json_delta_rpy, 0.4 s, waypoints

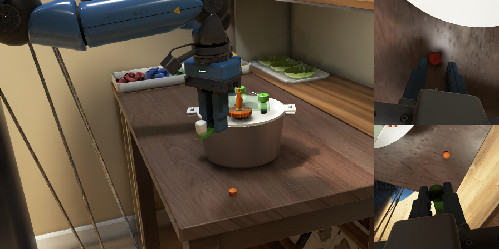R 349 -237 155, 0 1 -100, 53 -85 -1, 21. L 478 71 80, -1 -23 -97, -100 8 -1, 28. Base. Camera 129 -961 447, 21 91 -36, 96 -25 -8

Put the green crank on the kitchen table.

{"right": {"position": {"x": -14.1, "y": -14.9, "z": -105.0}, "rotation": {"roll": -0.4, "pitch": 0.1, "yaw": -24.8}, "grip": 0.00}, "left": {"position": {"x": 2.2, "y": -50.1, "z": 89.0}, "rotation": {"roll": 8.8, "pitch": -0.4, "yaw": -11.9}}, "base": {"forward": 0.1, "left": 0.2, "turn_left": 0.0}}
